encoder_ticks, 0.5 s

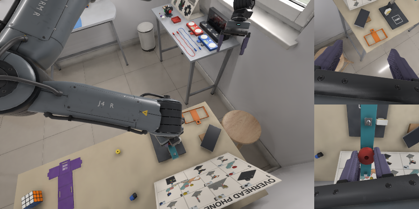R joints 33 76 -68 110 -61 -22 143, 314 -419 237, 0 0 -100, 47 88 0, 31. L joints 13 45 -34 118 -59 -14 -139, 374 82 334, 15 -71 -69, -98 -21 0, 94. Torso joints 656. Base. Camera 407 -561 818, -34 39 -86, 85 51 -10
2429,2917,1277,3296,1349,1802,3675,31,2193,2565,1662,3393,1374,1883,470,94,656,0,0,2048

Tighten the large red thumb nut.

2431,2916,1271,3293,1352,1802,3531,42,2194,2565,1662,3393,1374,1883,470,94,656,0,0,2048
